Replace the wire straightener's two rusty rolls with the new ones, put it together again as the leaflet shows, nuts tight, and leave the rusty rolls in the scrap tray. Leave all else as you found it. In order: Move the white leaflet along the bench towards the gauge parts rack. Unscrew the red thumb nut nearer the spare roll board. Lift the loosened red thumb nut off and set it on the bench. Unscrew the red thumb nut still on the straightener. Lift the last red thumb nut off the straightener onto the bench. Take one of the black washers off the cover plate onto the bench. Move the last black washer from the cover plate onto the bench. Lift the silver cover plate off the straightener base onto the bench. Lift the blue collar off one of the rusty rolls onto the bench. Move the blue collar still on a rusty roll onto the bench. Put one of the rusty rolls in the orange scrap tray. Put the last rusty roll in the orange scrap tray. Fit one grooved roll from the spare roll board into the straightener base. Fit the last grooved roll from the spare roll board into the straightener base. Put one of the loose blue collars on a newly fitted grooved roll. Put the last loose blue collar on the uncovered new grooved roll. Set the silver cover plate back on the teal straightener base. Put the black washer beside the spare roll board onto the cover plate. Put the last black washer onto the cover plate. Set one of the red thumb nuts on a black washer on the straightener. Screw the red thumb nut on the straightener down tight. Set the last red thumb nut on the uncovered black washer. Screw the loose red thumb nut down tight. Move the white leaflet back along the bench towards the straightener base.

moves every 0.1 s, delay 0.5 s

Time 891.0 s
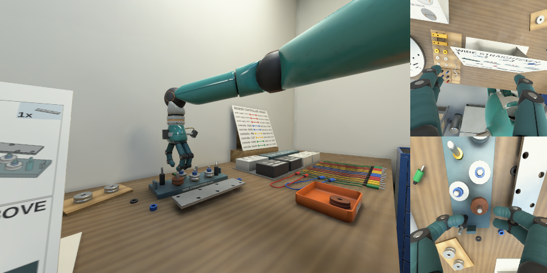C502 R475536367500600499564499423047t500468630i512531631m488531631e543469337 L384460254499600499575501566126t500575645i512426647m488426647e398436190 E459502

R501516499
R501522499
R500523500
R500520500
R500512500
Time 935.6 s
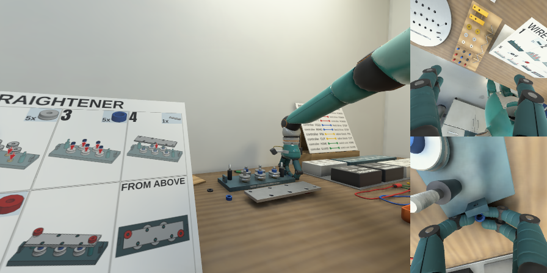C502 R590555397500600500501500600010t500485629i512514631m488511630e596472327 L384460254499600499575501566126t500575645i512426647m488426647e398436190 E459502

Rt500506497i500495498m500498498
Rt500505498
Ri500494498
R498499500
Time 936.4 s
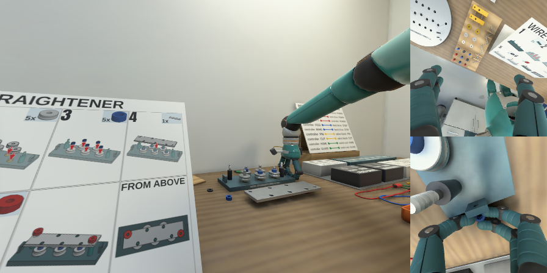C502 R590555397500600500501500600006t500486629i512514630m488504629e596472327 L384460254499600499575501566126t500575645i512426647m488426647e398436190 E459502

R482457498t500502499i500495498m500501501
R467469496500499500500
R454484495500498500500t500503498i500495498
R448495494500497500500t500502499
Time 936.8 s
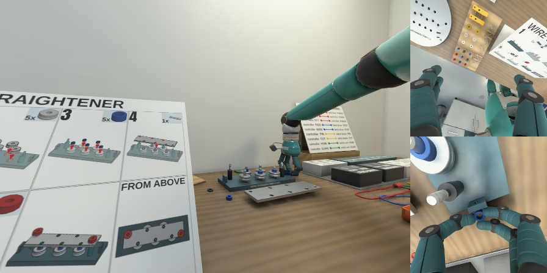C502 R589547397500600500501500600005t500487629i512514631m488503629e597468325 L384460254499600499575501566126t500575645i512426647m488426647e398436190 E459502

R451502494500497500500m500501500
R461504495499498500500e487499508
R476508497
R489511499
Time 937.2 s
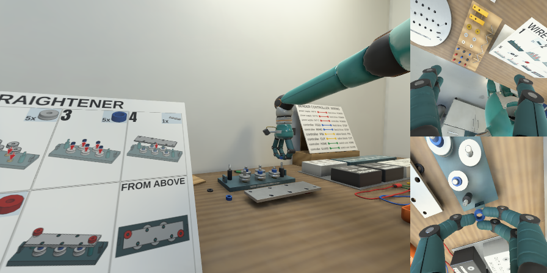C502 R576533396500600501500499600005t500487630i512514631m488504629e597464324 L384460254499600499575501566126t500575645i512426647m488426647e398436190 E459502

R498510500
hold
hold
hold
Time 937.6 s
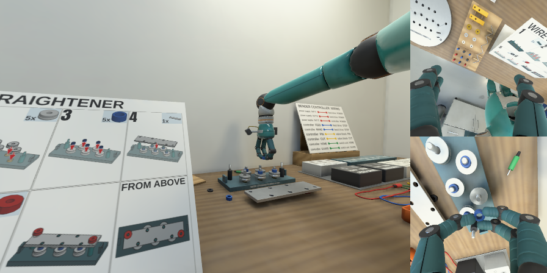C502 R559535394500600500497500600006t500487630i512514631m488505629e592464327 L384460254499600499575501566126t500575645i512426647m488426647e398436190 E459502

hold
R500501500
R499502500
R498503500
R497504500
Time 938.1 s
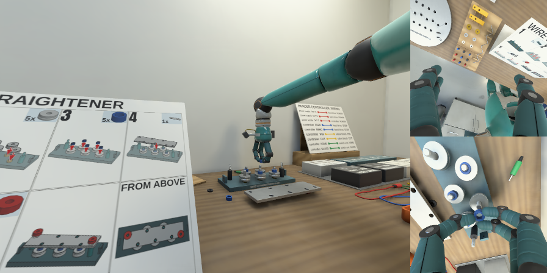C502 R559537394500600500497500600006t500487630i512514631m488505629e592465328 L384460254499600499575501566126t500575645i512426647m488426647e398436190 E459502

R497505500
R497505500
R498505500
R500505500
R500505500
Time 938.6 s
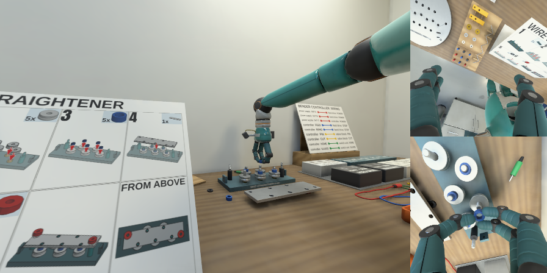C502 R558538394500600500497500600006t500487630i512514631m488505629e591465328 L384460254499600499575501566126t500575645i512426647m488426647e398436190 E459502

R500506500
R500506500501500500500
R500505500
R501505500
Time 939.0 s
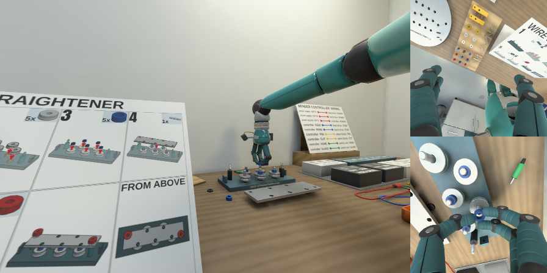C502 R557540394500600500497500600006t500487630i512514631m488505629e591466328 L384460254499600499575501566126t500575645i512426647m488426647e398436190 E459502

R500506500
R500505500
R500504500
R500503500
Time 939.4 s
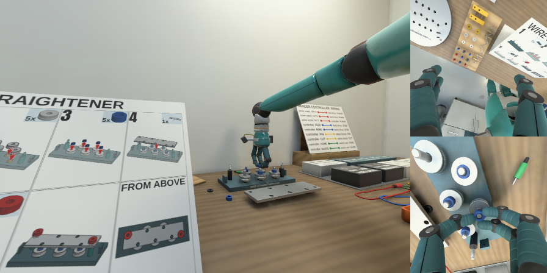C502 R557543394500600501497499600006t500487630i512514631m488505629e591467329 L384460254499600499575501566126t500575645i512426647m488426647e398436190 E459502

hold
R500502500
Rm500499500
Rt500504498i500495497
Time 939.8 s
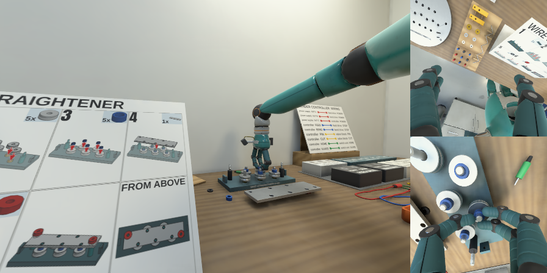C502 R557545394500600501497499600006t500486630i512514631m488505629e591467329 L384460254499600499575501566126t500575645i512426647m488426647e398436190 E459502

R500500500i500494497
hold
hold
hold
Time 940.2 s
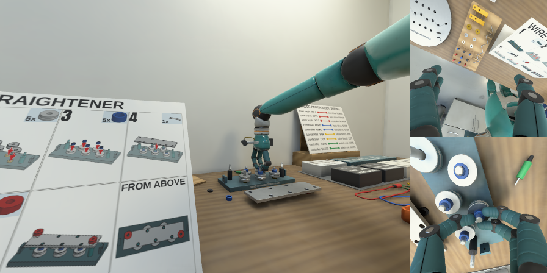C502 R557545394500600501497499600006t500486630i512514631m488505629e591468329 L384460254499600499575501566126t500575645i512426647m488426647e398436190 E459502

Rt500502499i500496499
Rt500501500i500499500
R500501500t500499500i500501500m500501500
Rt500497500i500503500m500503500
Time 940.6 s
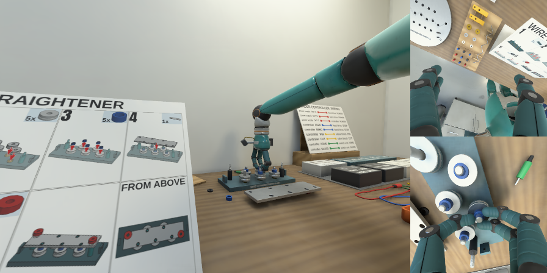C502 R557545394500600501497499600005t500486630i512514631m488504629e591468329 L384460254499600499575501566126t500575645i512426647m488426647e398436190 E459502

Rt500496500i500504500m500505500
Rt500493500i500507500m500510500
Rt500492501i500508500m500512501
Rt500493500i500507500
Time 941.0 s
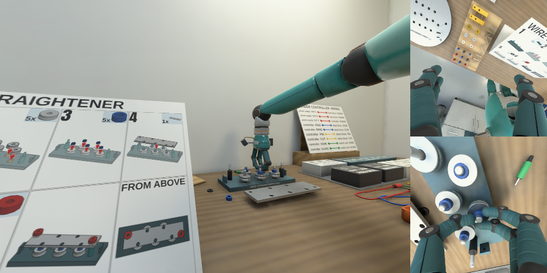C502 R557545394500600501497499600006t500486630i512514631m488504629e591468329 L384460254499600499575501566126t500575645i512426647m488426647e398436190 E459502

Ri500505500
hold
R501500500
R501498500t500503500i500497500m500501500
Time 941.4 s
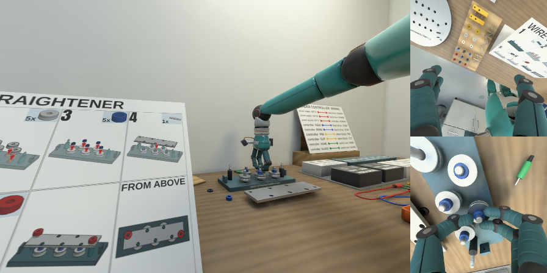C502 R557545394500600501497499600017t500481629i512519630m488511629e591468329 L384460254499600499575501566126t500575645i512426647m488426647e398436190 E459502

R500492500t500505500i500499500m500499500
R498480499t500507498i500497499m500497499
R494474494t500501500i500499500m500501500
R483479483500502500500m500501500
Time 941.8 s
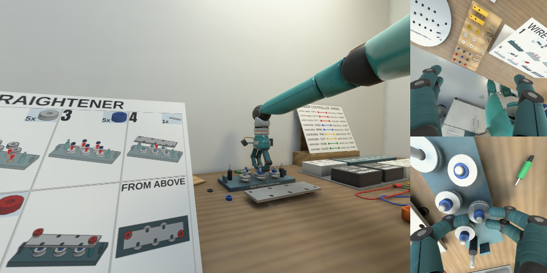C502 R557545394500600501497499600028t500476629i512524630m488518630e591468329 L384460254499600499575501566126t500575645i512426647m488426647e398436190 E459502

R473489472500505500500t500501500i500498500m500499500
R465496465500507500500t500499501i500500501m500501501
R461499461500507500500t500501500i500499500m500499500
R460500460500507500500t500499500i500498500m500501500
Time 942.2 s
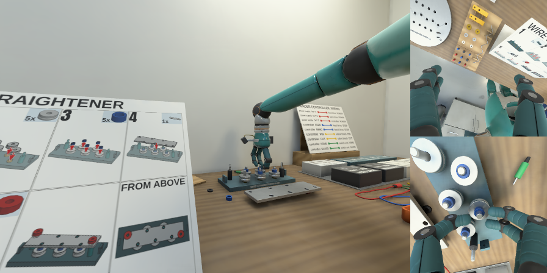C502 R557540393500600501497499600021t500481628i512522630m488517630e592465328 L384460254499600499575501566126t500575645i512426647m488426647e398436189 E459502

R460500459499507500500i500498500m500501500
R460500459499507500500t500499500e491496505
R461502460499507501500e487496507
R463505463500507501500
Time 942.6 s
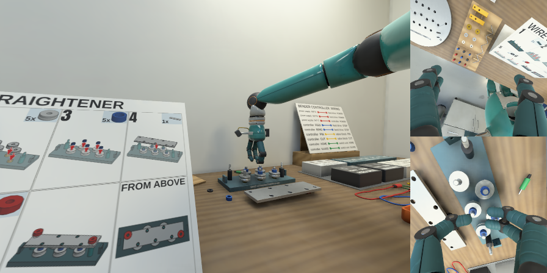C502 R545535380500600501505499600022t500480629i512521630m488518631e594463326 L384460254499600499575501566126t500575645i512426647m488426647e398436190 E459502

R470514469500506500500
R481523481
R492531491499501500500
R498526497
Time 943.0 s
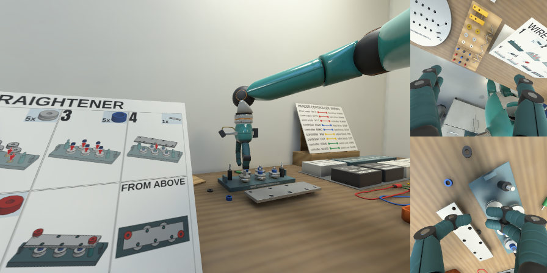C502 R527535363501600501515499599022t500480629i512519630m488519630e591462327 L384460254499600499575501566126t500575645i512426647m488426647e399436189 E459502

R500516500
R500507500
R500502500
hold
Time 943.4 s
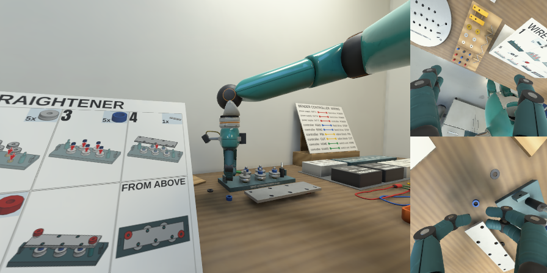C502 R516545351501600501521499598022t500480629i512519630m488519631e585465331 L384460254499600499575501566126t500575645i512426647m488426647e398436190 E459502

hold
hold
R501504499
R501508499
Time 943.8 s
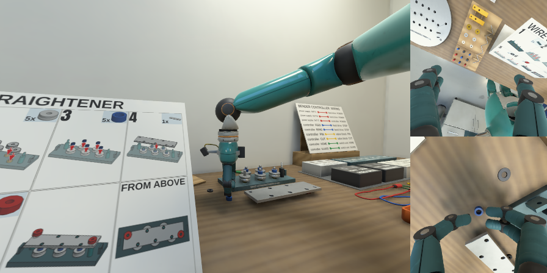C502 R516549351501600500521500598022t500480629i512519630m488519631e584466331 L384460254499600499575501566126t500575645i512426647m488426647e398436190 E459502

R501512499
R501512500
R500509500
R500506500
hold
